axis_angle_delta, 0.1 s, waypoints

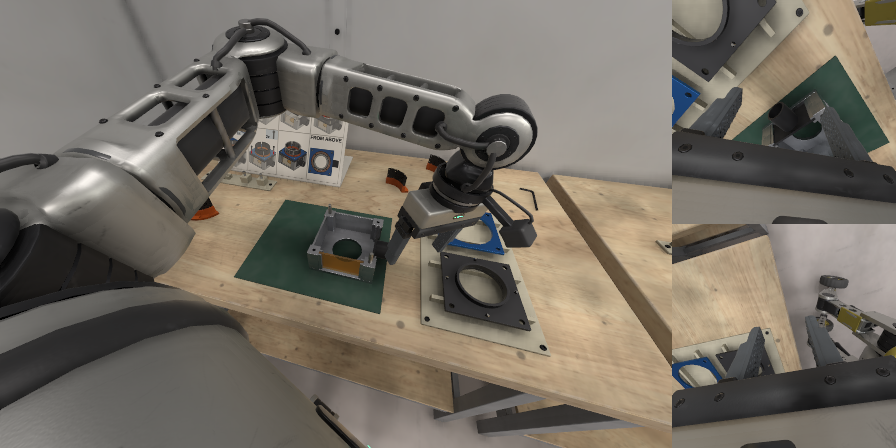R 361 -265 177, 0 0 -100, -94 -34 0, 48. L 383 73 96, -5 13 -99, -82 56 11, 90. Base. Head 35 45. Camera 106 47 401, 58 41 -71, 58 -82 0

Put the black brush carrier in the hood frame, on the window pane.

right position: 0.0 0.1 0.0; rotation: 0.86 0.51 -0.04 0.1; gripper: 4.9
left position: 2.2 -4.2 -0.3; rotation: -0.24 0.00 -0.97 21.4
base: 0.0 0.0 0.0
head: -0.9 0.0
